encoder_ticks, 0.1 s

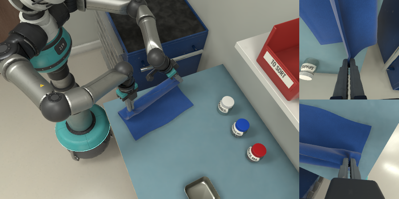R joints 98 28 -107 104 -93 78 -81, 412 -62 987, 11 -6 -99, -39 -92 2, 4. L joints 82 26 -89 82 -129 91 -71, 557 156 996, 41 35 -84, -77 63 -10, 3. Torso joints 304. Camera 673 -541 1962, -18 48 -86, 92 38 2
3168,2364,830,3226,992,2931,1125,4,2982,2346,1032,2983,581,3080,1243,3,304

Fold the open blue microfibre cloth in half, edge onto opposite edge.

3127,2370,835,3117,1024,2909,985,0,2962,2265,1004,2855,541,3028,1217,6,304
